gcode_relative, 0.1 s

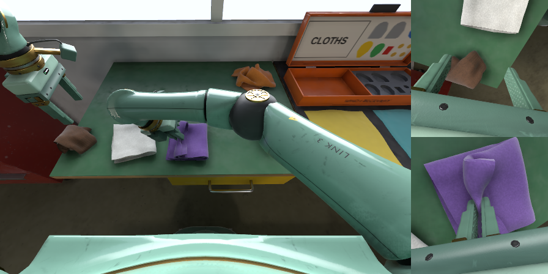R 455 94 836, 15 -44 -88, -9 -90 43, 8. L 457 367 982, 0 0 -100, -99 -17 0, 80. Base. Head 0 57. Camera 169 0 1280, 54 0 -84, 0 -100 0

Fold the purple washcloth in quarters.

T1 G91 G1 X0.4 Y1.1 Z0.6 A1.8 B0.0 C0.3 S22.5
T2 G91 G1 X0.0 Y0.0 Z0.0 A0.0 B0.0 C0.0 S79.9
